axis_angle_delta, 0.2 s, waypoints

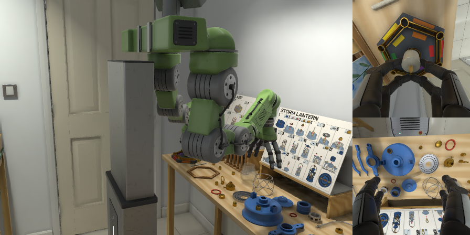R 460 6 1015, 0 0 -100, 0 100 0, 126, tips 18 -74 147, 18 74 147, -18 74 147, -18 -74 147. L 436 689 879, 4 16 -99, -97 25 0, 32, tips 18 23 146, 18 -24 147, -18 -7 141, -18 6 141. Base. Camera -345 -928 1431, 39 90 -20, 92 -39 2

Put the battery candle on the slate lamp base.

right position: 0.0 0.0 0.0
left position: 0.0 1.1 -1.7; rotation: 0.59 -0.35 -0.73 1.2; gripper: 1.7; thumb: 0.0 -1.5 -0.5; index: 0.0 2.2 -0.7; middle: 0.0 0.2 -0.1; ring: 0.0 -0.3 -0.1
base: 0.0 0.0 0.0
